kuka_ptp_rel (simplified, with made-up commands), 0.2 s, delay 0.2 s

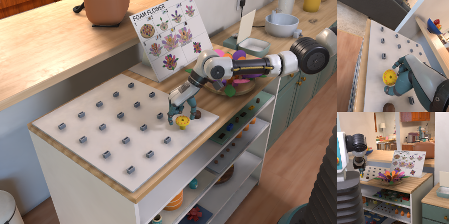R joints 49 -5 44 6 -56 -15, 685 -156 49, 0 0 -100, 96 27 0, 41, tips 15 8 124, 15 85 125, 7 43 74, -10 40 66, -21 39 59. Torso joints 397. Base. Camera 796 781 774, -6 -80 -59, -100 8 -2

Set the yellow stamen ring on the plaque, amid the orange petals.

GRIP(39.6)
SET_thumb({thumb_x 0.1, thumb_y 2.1, thumb_z 0.1})
SET_index({index_x 0.0, index_y -2.5, index_z 0.0})
